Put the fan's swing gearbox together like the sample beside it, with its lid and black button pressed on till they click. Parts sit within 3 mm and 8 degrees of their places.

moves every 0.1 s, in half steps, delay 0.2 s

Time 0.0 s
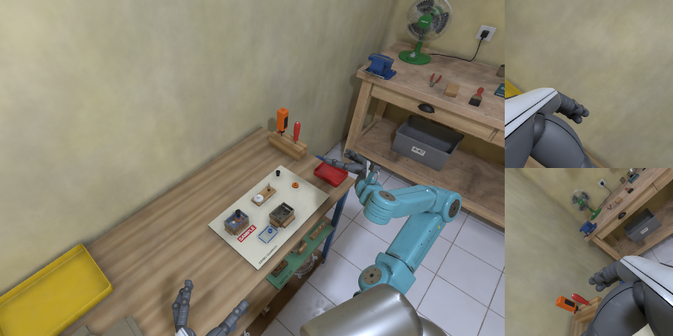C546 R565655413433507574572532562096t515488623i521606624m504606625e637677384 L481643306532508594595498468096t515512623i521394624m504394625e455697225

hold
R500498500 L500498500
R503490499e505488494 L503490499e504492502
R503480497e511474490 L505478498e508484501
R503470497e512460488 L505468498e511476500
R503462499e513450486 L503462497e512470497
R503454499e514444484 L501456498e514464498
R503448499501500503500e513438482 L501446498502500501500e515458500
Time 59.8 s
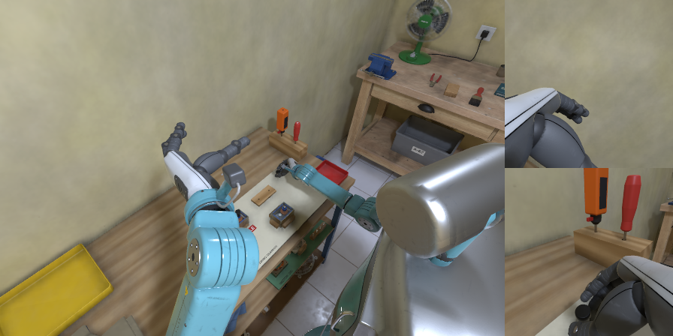C546 R527745483438575522534500594029t515526624i521570626m504570625e600708396 L484578348532508594595498468096t515512623i521394624m504394625e476639266

Rt500502501i500496500m500495500
Rt500503500i500495500m500495500
Rt500504500i500495500m500495500
Rt500505500i500495500m500495500
Rt500499500i500501500m500495500
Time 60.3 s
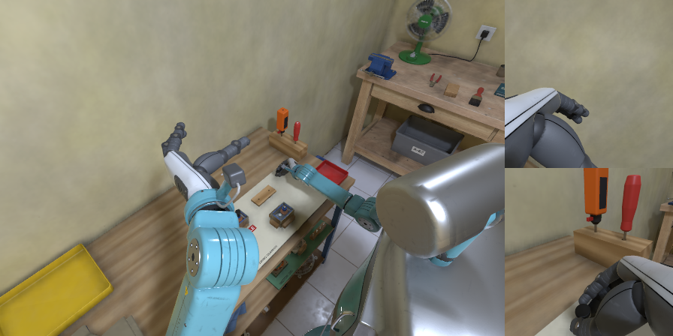C546 R527745482438575522534500594018t515530624i521563625m504563625e600708396 L484578348532508594595498468096t515512623i521394624m504394625e476639266

Rm500495500
R500500500t500505499i500495499m500500499
Rt500511497i500492498m500500499
Rt500509498i500495499m500501499
Ri500495499m500498499
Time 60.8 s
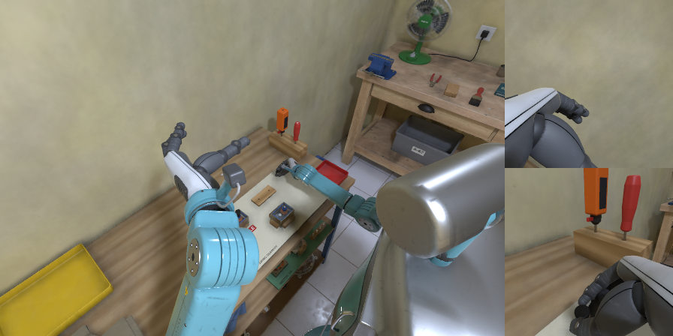C546 R527745482438575522534500594015t515530625i521561626m504559625e600708396 L484578348532508594595498468096t515512623i521394624m504394625e476639266

R500494500t501508498
R500482500i499494498
R501466494500496500500
R501452483500492500500
R501444463500488500500
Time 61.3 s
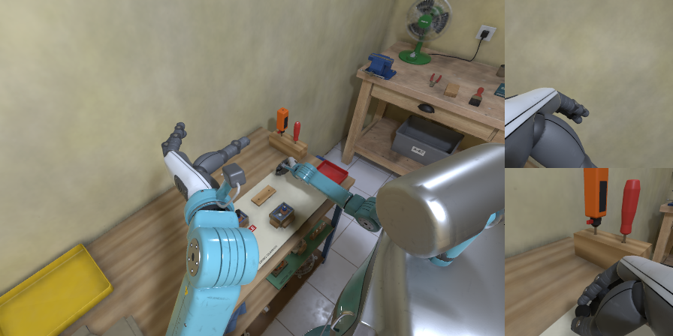C546 R527743482438575522534500594014t515532624i521561626m504560625e600708396 L484578348532508594595498468096t515512623i521394624m504394625e476639266

R503446440500486500500e543508487
R505456421500484500500t501510498i500493498
R504470409500482500500m501497499
R503480407500482500500t502510497
R504486405500482500500
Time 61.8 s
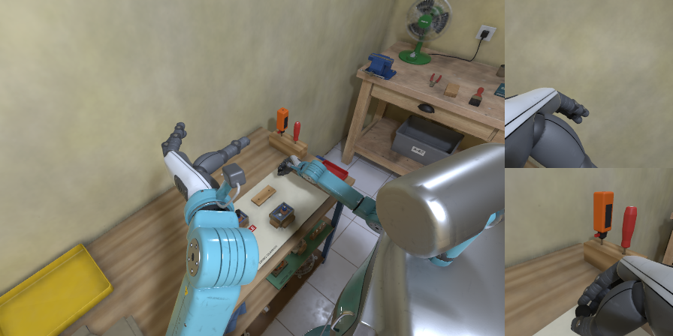C546 R528729468436575515522500597013t515532625i521561626m504559625e609709393 L484578348532508594595498468096t515512623i521394624m504394625e476639266

R504488405500482500500m500497499e541508462
R504490405500484500500e541504464
R504490414497484501500
R504492427497486501500
R502494446500490500500
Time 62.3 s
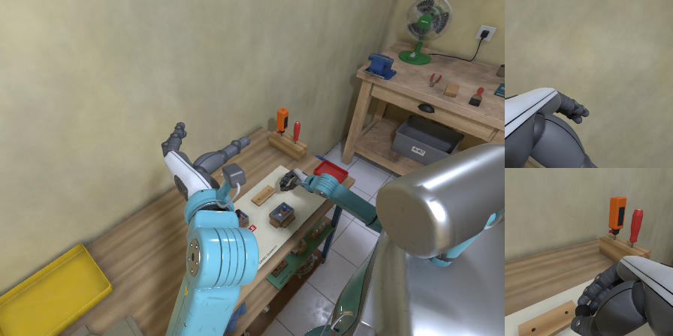C546 R529726443434575506507499600013t515532624i521561626m504559625e620712383 L484578348532508594595498468096t515512623i521394624m504394625e476639266

R501496463500494500500
R501498478
R500500491500498500500
R498500499500498500500
hold
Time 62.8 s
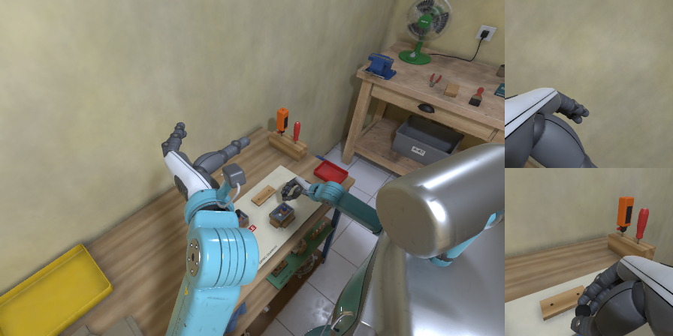C546 R530724432434575501501500600013t515532624i521561626m504559625e624712377 L484578348532508594595498468096t515512623i521394624m504394625e476639266

hold
R501500492
R502502481
R502506472e514498493
R501510470e521496503
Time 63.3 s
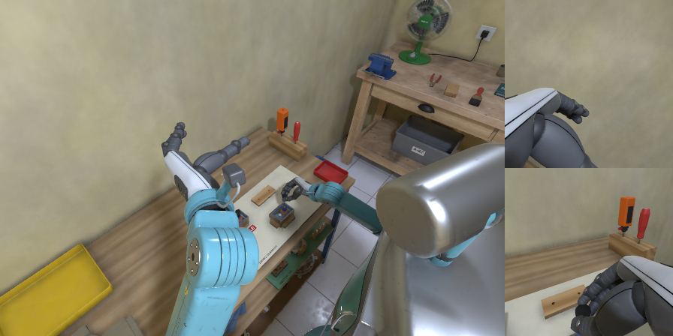C546 R530724430434575500500500600013t515532624i521561626m504559625e625712376 L484578348532508594595498468096t515512623i521394624m504394625e476639266

R502514481e516496503
R501514492e507498499
R501510498
R500504500
hold
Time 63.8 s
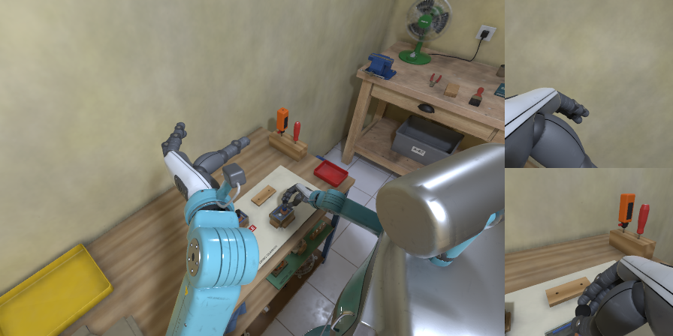C546 R530727425434575501500500600013t515532624i521561626m504559625e628711375 L484578348532508594595498468096t515512623i521394624m504394625e476639266

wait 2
R498502499
R498504499
R500508500
R500508500
R500508500
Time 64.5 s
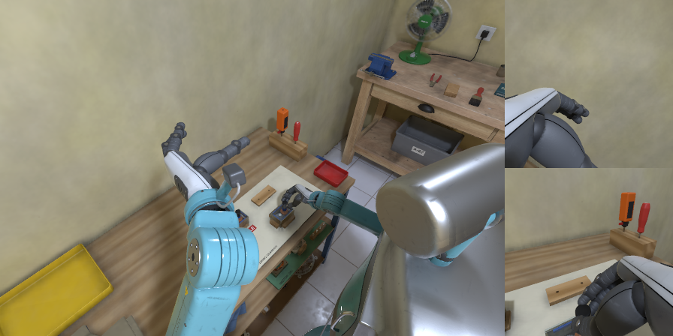C546 R530728425434575500500500600013t515532624i521561626m504559625e628712375 L484578348532508594595498468096t515512623i521394624m504394625e476639266

R500508500
R500510500
R500510500
R500510500
R500510500t501509498i499492498
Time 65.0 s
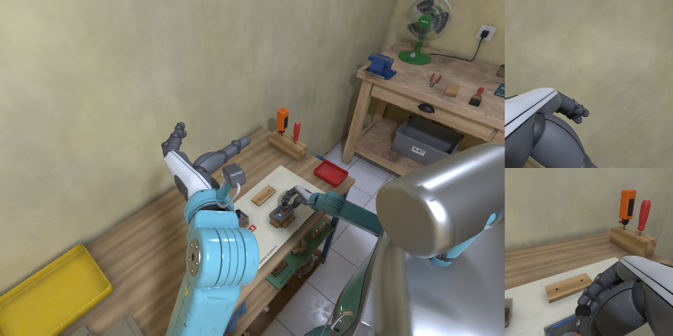C546 R530730425434575500500500600013t516532624i521561626m504559625e628712374 L484578348532508594595498468096t515512623i521394624m504394625e476639266

hold
hold
R500504500t500505499i500496499m500499500
R500500500t500501500i500501500m500501500
R500500500t500499500
R500498500t500499500i500502500m500502500
